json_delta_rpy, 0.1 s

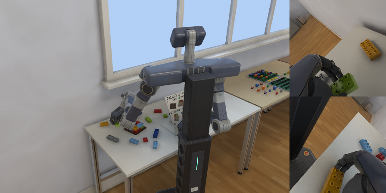R 182 -81 801, 0 0 -100, -44 90 0, 57, tips 15 11 125, 24 84 125, 6 84 125, -10 40 59, -21 40 53. L 441 370 850, 0 0 -100, 12 -99 0, 25, tips 15 -27 124, 24 -67 125, 7 -67 125, -10 -40 60, -21 -39 54. Base. Camera -1215 609 1917, 86 -24 -46, -28 -96 -1

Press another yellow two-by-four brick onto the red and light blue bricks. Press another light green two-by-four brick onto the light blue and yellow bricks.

{"right": {"grip": 0.44}, "left": {"position": {"x": -5.8, "y": -15.1, "z": 12.0}, "rotation": {"roll": 0.0, "pitch": -0.1, "yaw": -6.5}, "grip": 0.11}}
